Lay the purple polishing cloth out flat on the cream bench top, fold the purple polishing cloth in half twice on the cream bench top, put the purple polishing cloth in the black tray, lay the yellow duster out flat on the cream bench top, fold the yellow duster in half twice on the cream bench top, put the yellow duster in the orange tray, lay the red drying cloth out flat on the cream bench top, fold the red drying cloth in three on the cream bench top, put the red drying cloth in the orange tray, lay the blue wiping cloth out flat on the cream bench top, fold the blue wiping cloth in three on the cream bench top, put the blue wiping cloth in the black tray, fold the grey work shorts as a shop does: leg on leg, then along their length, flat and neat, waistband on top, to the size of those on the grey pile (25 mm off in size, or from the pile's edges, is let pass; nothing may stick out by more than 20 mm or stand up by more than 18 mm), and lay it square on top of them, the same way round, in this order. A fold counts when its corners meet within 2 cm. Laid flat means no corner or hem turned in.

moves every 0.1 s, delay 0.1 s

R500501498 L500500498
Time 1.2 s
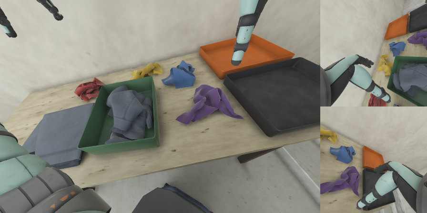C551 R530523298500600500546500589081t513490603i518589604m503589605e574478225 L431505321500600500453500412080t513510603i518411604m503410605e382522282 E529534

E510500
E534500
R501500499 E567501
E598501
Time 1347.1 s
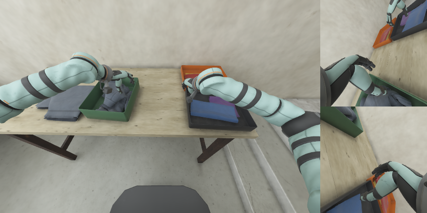C550 R536593352517596523456487589061t512503605i518576606m503576606e604567287 L460582350502598520437517424061t512498605i518424606m503424606e386554279 E500540

R502494498497483499500 L502502500500512504500
R502494498497482499500 L502501500500512504500
R502494497496482499500 L502501501499512504500
R501495497496483499500 L502502501499512504500
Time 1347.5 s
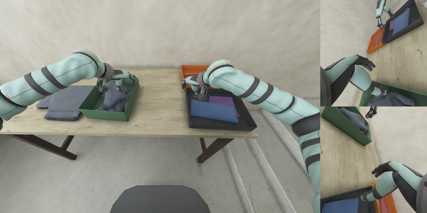C550 R537590351513597521433492574061t512503605i518576606m503576606e607563285 L460583351500598519423512437061t512498605i518424606m503424606e387554281 E500540

R501494498497483499500 L502503500499512504500
R502494498497483498500 L502502500499511504500
R502494497496482498500 L502502500499511504500
R501494498496483499500 L502502500499511504500
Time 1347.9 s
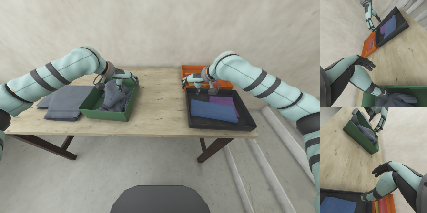C550 R537587350509598519416497554061t512503605i518576606m503576606e608561285 L461584351497598517412506452061t512498605i518424606m503424606e390554284 E500540

R500495498497486499500 L501502500499510503500
R500497498498490499500 L501501500500507502500
L500500499500503502500
R500500499500499500500
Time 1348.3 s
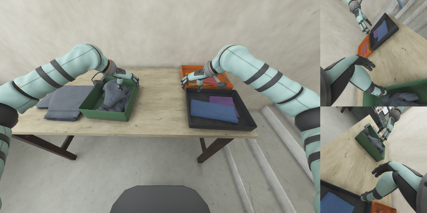C550 R537585350507598516406501535061t512503605i518576606m503576606e606559286 L462584352495598517406501466061t512498605i518424606m503424606e393554286 E500540

L500501499500500500500
hold
hold
hold
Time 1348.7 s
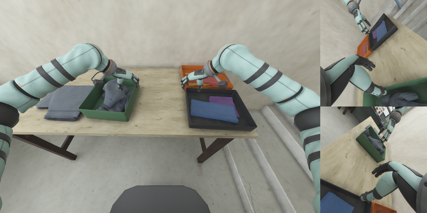C550 R537584350507598516406501534061t512503605i518576606m503576606e606559287 L462585352494598516406500466061t512498605i518424606m503424606e393554286 E500540

B502506500
B504517500
B507528500
B509538500
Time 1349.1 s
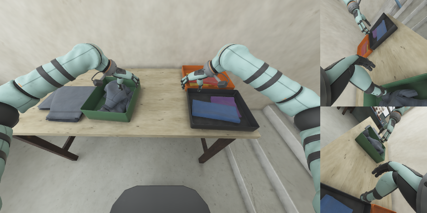C550 R537585350506598516406500534061t512503605i518576606m503576606e606559287 L461584352494598517406500466061t512498605i518424606m503424606e393554286 E500540

B511547500
B513554500
B515559500
B515561500
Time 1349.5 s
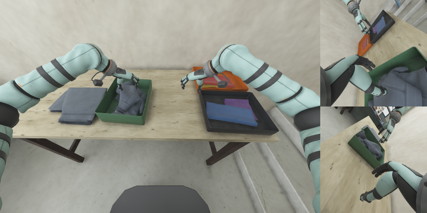C550 R537584350507598516406501534061t512503605i518576606m503576606e609560286 L461584352494598517406500466061t512498605i518424606m503424606e396554286 E500540

B515562500
B515560500
B513555500
B511548500
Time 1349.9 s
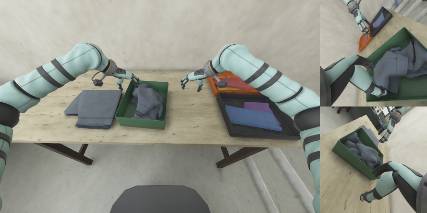C550 R538584350507598516406501534061t512503605i518576606m503576606e610559286 L462585352495598516406501466061t512498605i518424606m503424606e397554285 E500540

B510539500
B508529500
B504518500
hold
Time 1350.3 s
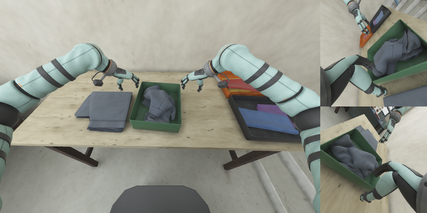C550 R538585350507598516406501534061t512503605i518576606m503576606e609559286 L462585352495599516406501466061t512498605i518424606m503424606e395554286 E500540

hold
hold
hold
hold
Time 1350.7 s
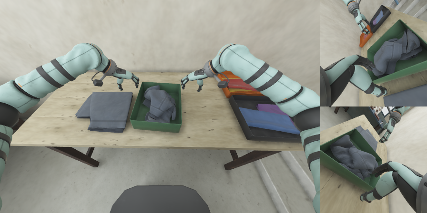C550 R537585350507598516406501534061t512503605i518576606m503576606e606559287 L461584352494598517406500466061t512498605i518424606m503424606e392554286 E500540

hold
hold
hold
R498504498501498500500i500497500m500497500 L502504499501503500500t500497500i500503500m500503500
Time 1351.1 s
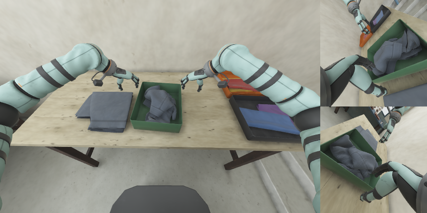C550 R537584350507598516406501534061t512503605i518576606m503576606e606559287 L462585352494598516406500466061t512498605i518424606m503424606e393554286 E500540

R495509497501496500500t500506500i500492500m500491500 L503509499501507500500t500491500i500508500m500509500
R493514497502494500500t500509500i500490500m500490500 L504513499502510500500t500498500i500501500m501500500
R492517497503493499500i500496500m500495500 L505517499503512501500t500494500i500503500m500502499
R491518496503492499500t500499500 L506519499503514501500t500497500i500504500m500505500
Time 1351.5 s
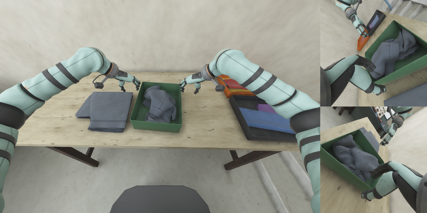C550 R535589349506598519404501527046t512509605i518568606m503568606e606562286 L463589352496598519403501477052t513493605i518428606m503428606e394557287 E500540

R490519495503492500500t500501499i500496499m500497499 L506518499503514500500t500496500i500504500m500505500
R490518496503492500500t500500499i500498500m500498500 L507518499503514500500t500496500i500505500m500505500
R491517495503492500500t500503500i500498500 L506516499503514501500t500496500i500502500m500501500
R493513496502493500500t500503500i500498500m500499500 L504513498502511501500t500499500i500502500m500501500
